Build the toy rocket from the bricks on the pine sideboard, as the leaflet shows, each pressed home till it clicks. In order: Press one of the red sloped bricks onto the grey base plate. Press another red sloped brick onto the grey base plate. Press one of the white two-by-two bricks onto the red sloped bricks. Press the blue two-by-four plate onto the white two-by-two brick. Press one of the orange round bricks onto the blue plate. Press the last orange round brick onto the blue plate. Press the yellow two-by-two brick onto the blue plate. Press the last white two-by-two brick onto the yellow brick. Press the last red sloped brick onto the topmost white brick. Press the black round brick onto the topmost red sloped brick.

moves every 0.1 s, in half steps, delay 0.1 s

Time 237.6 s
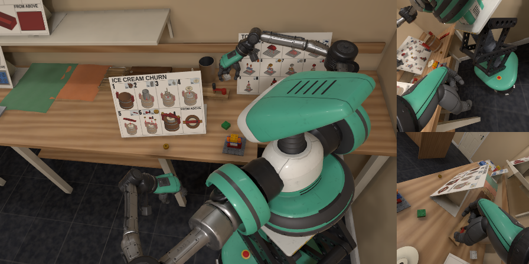C553 R508718490496600500400496495029t515516624i515577625m506543574r490540566l478540559e611680463 L452738356500600500407500464029t515484624i515423625m506457574r490460566l478461559e453668275

R497500569510540502500e493492502
R494498571510540502500
R494498571510540502500
R497502569509540499500
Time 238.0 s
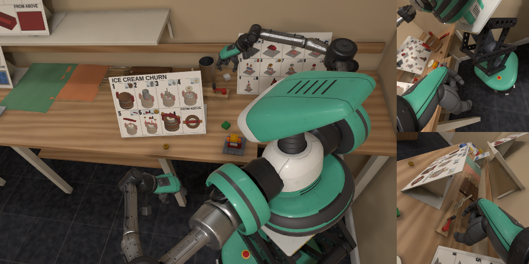C553 R507717505495600508403494523029t515516624i515577625m506543574r490540566l478540559e610678463 L452738356500600500407500464029t515484624i515423625m506457574r490460566l478461559e453668275

R496498571509538499500
R495498573509540499500
R494504575510540497500
R494510575510540497500
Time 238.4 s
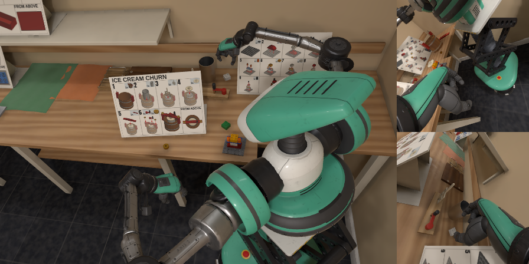C553 R506717520499599514413492548029t515516624i515577625m506543574r490540566l478540559e605677464 L452738356500600500407500464029t515484624i515423625m506457574r490460566l478461559e453668275

R494524575510540497500e448496506
R494538571510540495500e442502505
R493556562510540495500e441510503
R494574549508540495500e440520500
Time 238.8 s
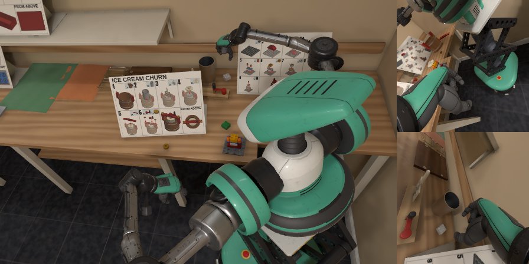C553 R505723535506598519429491570029t515516624i515577625m506543574r490540566l478540559e594676465 L452738356500600500407500464029t515484624i515423625m506457574r490460566l478461559e453668275

R494586532508540495500e443524497
R495594518508538495500
R495592507507534494500
R498586499504528495500
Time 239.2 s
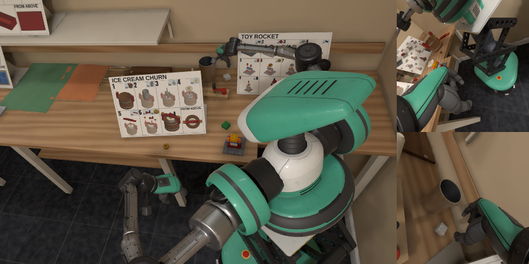C553 R505740541515597521450489586029t515516624i515577625m506543574r490540566l478540559e583681465 L452738356500600500407500464029t515484624i515423625m506457574r490460566l478461559e453668275

R501568498503520497500
R501548498503514497500
R501524498
hold
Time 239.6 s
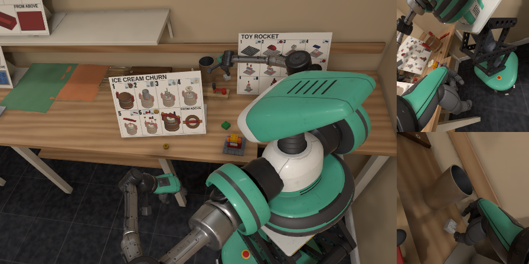C553 R505753541520596521462488592029t515516624i515577625m506543574r490540566l478540559e575688464 L452738356500600500407500464029t515484624i515423625m506457574r490460566l478461559e453668275

hold
hold
hold
R499524502
R500546504
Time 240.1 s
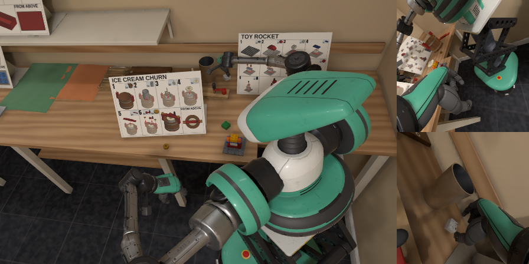C553 R505753541520596521462488592029t515516624i515577625m506543574r490540566l478540559e575688464 L452738356500600500407500464029t515484624i515423625m506457574r490460566l478461559e453668275

R504552506
R506538507
R506522502
hold
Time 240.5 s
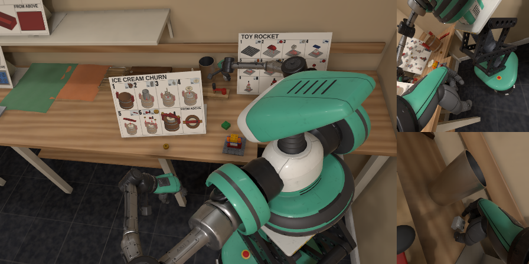C553 R506763542520596520462488592029t515516624i515577625m506543574r490540566l478540559e572693462 L452738356500600500407500464029t515484624i515423625m506457574r490460566l478461559e453668275

hold
hold
Rt500503500i500497500
Rt500505500i500495500
Rt500505500i500495500
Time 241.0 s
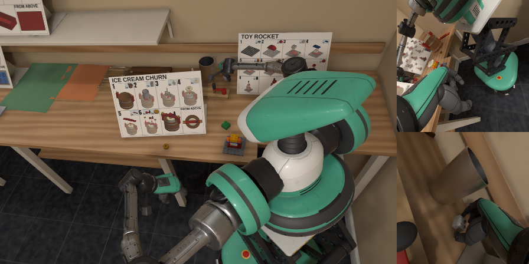C553 R506763542520596521462488592027t515518624i515576625m506543574r490540566l478540559e572694462 L452738356500600500407500464029t515484624i515423625m506457574r490460566l478461559e453668275

Rt500504500i500495500
Rt500504500i500495500
Rt500504500i500495500
R500500500t500504500i500495500
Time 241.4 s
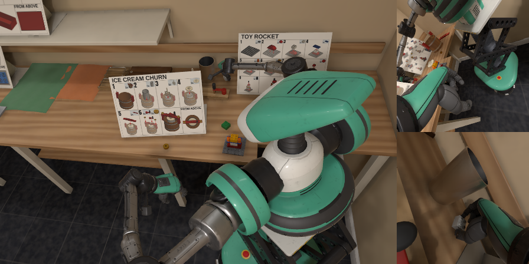C553 R506763542520596521462488592018t515523625i515570625m506543574r490540566l478540559e572694462 L452738356500600500407500464029t515484624i515423625m506457574r490460566l478461559e453668275

Rt500502500i500497500
Rt501514496i502486496m500500499r500501499
Rt503528491i505473490m500500497r500500497l501500498
Rt504538484i506464483m500500497
Rm500500497r500500497l501500497
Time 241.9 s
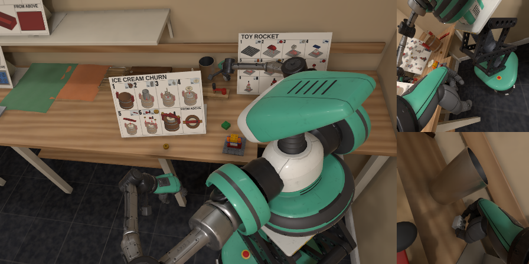C553 R506763542520596521462488592014t515526624i517567625m506543572r490540565l479540559e572694462 L452738356500600500407500464029t515484624i515423625m506457574r490460566l478461559e453668275

Rt505537484i504464483m500500497r500500497
R501498498m500500497r500500497l500500498
Rm500500497r500500497l500500498
R501496498
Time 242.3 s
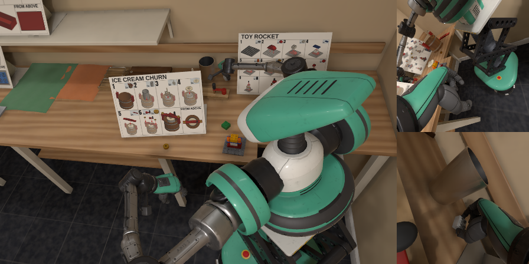C553 R506763542520596521462488592013t515527624i515566625m507543568r490540561l479540555e573694462 L452738356500600500407500464029t515484624i515423625m506457574r490460566l478461559e453668275

R500496500i507464483m500500497r500501497l500501498
R500488500e501488503
R501482498e503484503
R501474498m500501498r500501498l500501498
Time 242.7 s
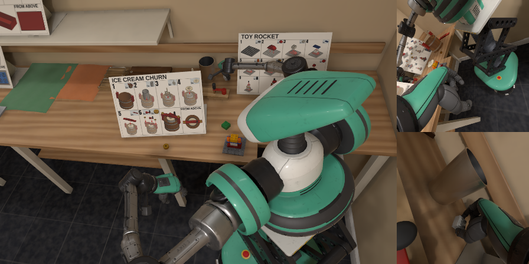C553 R506762542520596521462488592013t515527624i515566625m507543565r490541558l479541553e573693463 L452738356500600500407500464029t515484624i515423625m506457574r490460566l478461559e453668275

R500472500
R500476500
R500484500m500501499r499502499
hold
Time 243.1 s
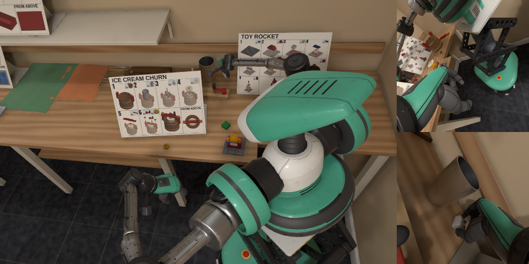C553 R506757542520596521462488592014t515527624i515566625m507544563r490541556l478542551e574690463 L452738356500600500407500464029t515484624i515423625m506457574r490460566l478461559e453668275

hold
hold
R500474494500496500500
R498448482500490500500
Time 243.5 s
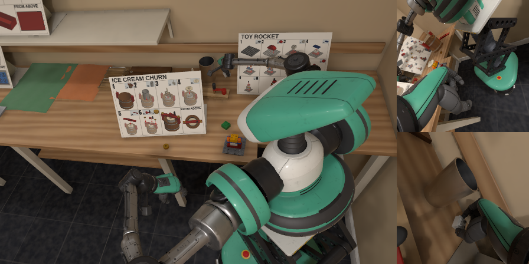C553 R506756542520596521462488592014t515527624i515566625m507545562r490543556l478542551e574690463 L452738356500600500407500464029t515484624i515423625m506457574r490460566l478461559e453668275

R497438463500480500500
R497452441500468500500
R498466433500462500500e572470507
R498478433499460502500e568476503
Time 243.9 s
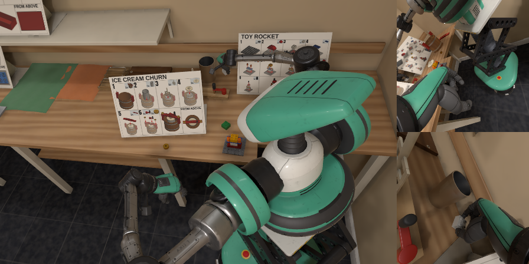C553 R505746535517596524450488586014t515527624i515566625m507545562r490543556l478542551e584684465 L452738356500600500407500464029t515484624i515423625m506457574r490460566l478461559e453668275

R498488433497460501500
R498492435498460499500
R499494435498460499500
R499492435498460499500
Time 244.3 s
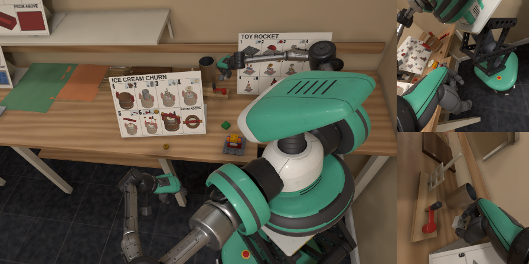C553 R505743522510596528429487569014t515527624i515566625m507545562r490543556l478542551e597681465 L452738356500600500407500464029t515484624i515423625m506457574r490460566l478461559e453668275

R502492434498460499500
R502494434500460500500
R504496435497460501500
R504498435497458501500e533490492
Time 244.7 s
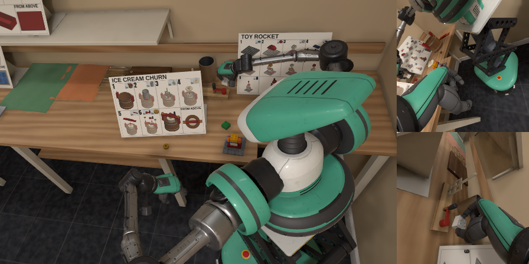C553 R504741509502596529412488546014t515527624i515566625m507545562r490543556l478542551e606680464 L452738356500600500407500464029t515484624i515423625m506457574r490460566l478461559e453668275

R503498437498458499500e529490492
R502496439498460499500
R504498439498460499500
R506498440498460499500
